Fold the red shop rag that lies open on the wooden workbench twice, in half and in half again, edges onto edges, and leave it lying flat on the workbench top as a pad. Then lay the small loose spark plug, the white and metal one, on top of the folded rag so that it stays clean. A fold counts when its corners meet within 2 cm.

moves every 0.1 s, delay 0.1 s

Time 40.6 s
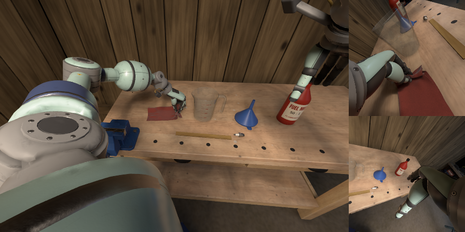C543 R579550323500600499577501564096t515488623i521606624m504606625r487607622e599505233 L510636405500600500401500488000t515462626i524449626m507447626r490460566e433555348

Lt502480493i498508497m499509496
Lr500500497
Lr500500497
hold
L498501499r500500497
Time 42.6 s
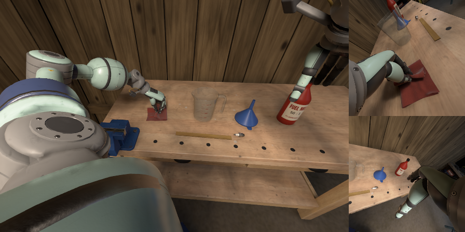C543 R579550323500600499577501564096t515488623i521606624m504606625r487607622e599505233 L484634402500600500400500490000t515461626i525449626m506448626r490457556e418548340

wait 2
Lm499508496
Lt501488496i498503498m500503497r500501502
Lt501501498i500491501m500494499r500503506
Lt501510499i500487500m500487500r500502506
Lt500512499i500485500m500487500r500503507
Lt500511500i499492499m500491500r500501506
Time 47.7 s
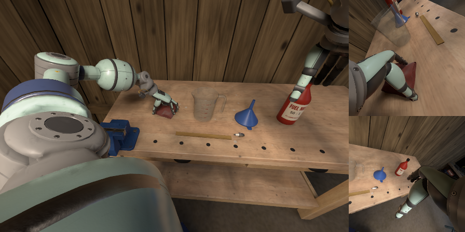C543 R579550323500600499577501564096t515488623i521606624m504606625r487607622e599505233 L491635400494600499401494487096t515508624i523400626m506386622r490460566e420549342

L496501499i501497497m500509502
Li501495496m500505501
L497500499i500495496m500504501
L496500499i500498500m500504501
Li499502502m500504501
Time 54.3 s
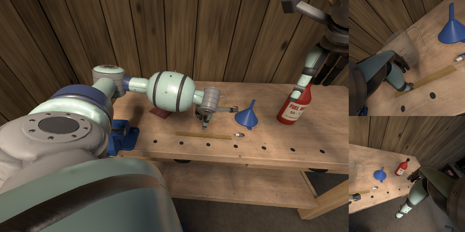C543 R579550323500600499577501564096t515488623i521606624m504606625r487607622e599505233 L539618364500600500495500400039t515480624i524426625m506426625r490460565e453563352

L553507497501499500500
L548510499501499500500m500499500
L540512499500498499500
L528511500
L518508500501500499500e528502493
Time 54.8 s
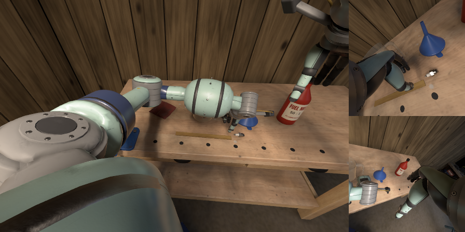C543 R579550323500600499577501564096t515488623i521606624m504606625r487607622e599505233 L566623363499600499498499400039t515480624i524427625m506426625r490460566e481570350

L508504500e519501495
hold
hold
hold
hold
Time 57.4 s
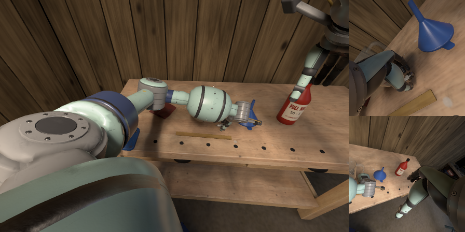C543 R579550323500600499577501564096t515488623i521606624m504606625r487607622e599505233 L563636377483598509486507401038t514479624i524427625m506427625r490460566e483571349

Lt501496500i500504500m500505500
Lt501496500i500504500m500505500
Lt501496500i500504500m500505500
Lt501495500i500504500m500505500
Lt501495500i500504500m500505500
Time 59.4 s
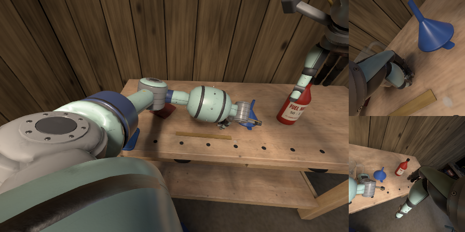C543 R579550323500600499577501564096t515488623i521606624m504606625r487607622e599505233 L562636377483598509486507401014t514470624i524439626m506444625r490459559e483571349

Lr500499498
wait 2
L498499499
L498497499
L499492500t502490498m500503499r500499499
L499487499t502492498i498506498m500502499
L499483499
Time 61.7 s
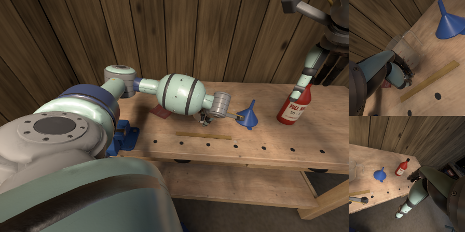C543 R579550323500600499577501564096t515488623i521606624m504606625r487607622e599505233 L535618365484598510486507401014t514470624i524439625m506443625r490457555e458562353

L449497514499505500500t501490498m500503499
L452499521500507500500t501492498i499507498m500502499
L456500528500507500500i499506498
L461501535500506501500t502491498i499507498
L465502539500506500500t502489497m500503499
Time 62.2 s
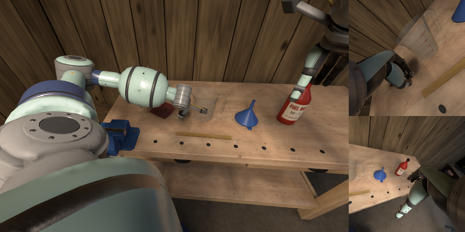C543 R579550323500600499577501564096t515488623i521606624m504606625r487607622e599505233 L511617376485598511476507403014t514470624i524439625m506443625r490457555e430553347

L468503542500506500500t502488497i498508498
L470503542500507500500
L471505541500507500500t502487497i498509497m500505498
L471509540500506499500
L475515535500506499500
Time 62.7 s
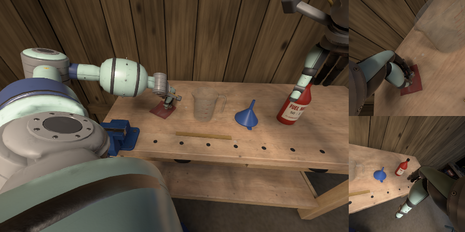C543 R579550323500600499577501564096t515488623i521606624m504606625r487607622e599505233 L495620399485598512465506407014t514470624i524439625m506443625r490457555e417546340

L481519526501506500500
L488522516501505500500
L493520509501504500500
L496517503t502489497i498508498m500503499
L498513500t502491498i499507498m500502499
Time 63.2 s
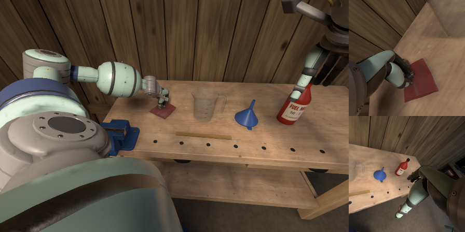C543 R579550323500600499577501564096t515488623i521606624m504606625r487607622e599505233 L488630410487598513457506410014t514470625i524440625m506444625r490457555e417547340

L499510498
L499507499
hold
Lt502489497i498506498m500505498
hold
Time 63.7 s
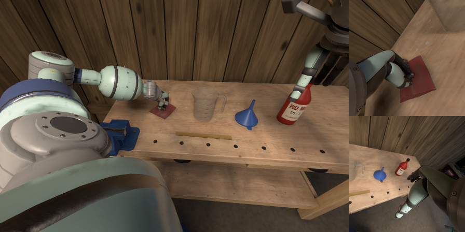C543 R579550323500600499577501564096t515488623i521606624m504606625r487607622e599505233 L488635410487598514457507410014t514471625i525440626m506443625r490457555e418549341

hold
Lt501491498i499505499m500502499r500500501
L499498499t501497499i500499500m500495500r500502505
Lt500505500i500492500m500487501r500502508
L499497499t500508500i500490499m500486500r500500507
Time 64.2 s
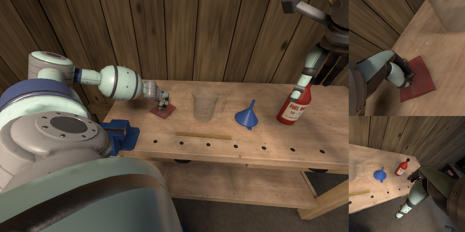C543 R579550323500600499577501564096t515488623i521606624m504606625r487607622e599505233 L488634410487598514457507410016t515470624i524437626m506441625r490458558e418548341

L498492498m500489500r500501506
L498485498
L499476497500500499500
L500469495
L499463492
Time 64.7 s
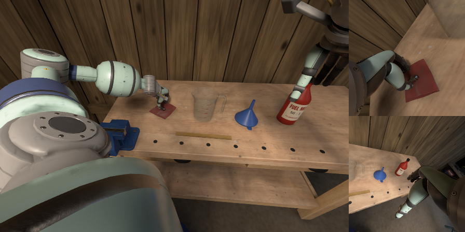C543 R579550323500600499577501564096t515488623i521606624m504606625r487607622e599505233 L488627409487598514457507410035t515478625i524428625m506428625r490460566e416546340

L501458488
L501458483
L501460480
L500465479
L500469480e500503501
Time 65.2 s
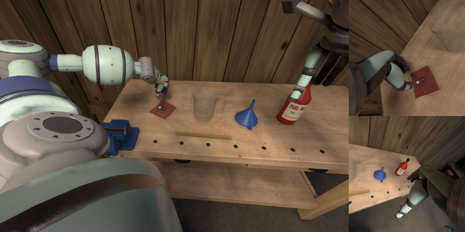C543 R579550323500600499577501564096t515488623i521606624m504606625r487607622e599505233 L489606402487598514457507410035t515478625i524428625m506428625r490460566e410539335

L500477484
L500484489
L500492494
L499497498
hold
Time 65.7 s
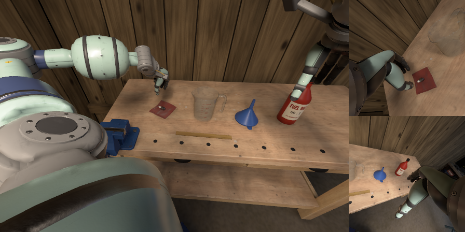C543 R579549323500600499577501564096t515488623i521606624m504606625r487607622e599505233 L489596396487598514457507410035t515478625i524428625m506428625r490460566e406537331

hold
hold
hold
hold
hold
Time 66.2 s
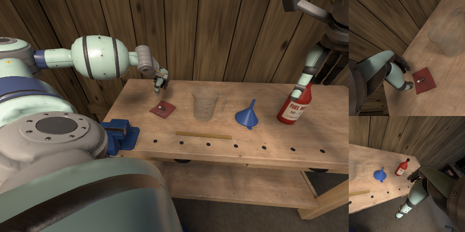C543 R579549323500600499577501564096t515488623i521606624m504606625r487607622e599505233 L489596396487598514456507410035t515478625i524428625m506428625r490460566e406537331

hold
hold
hold
hold
hold
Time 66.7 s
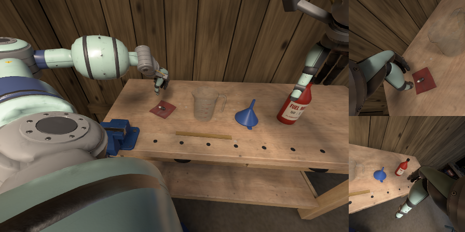C543 R579549323500600499577501564096t515488623i521606624m504606625r487607622e599505233 L489596396487598514456507410035t515478625i524428625m506428625r490460566e406537331

done
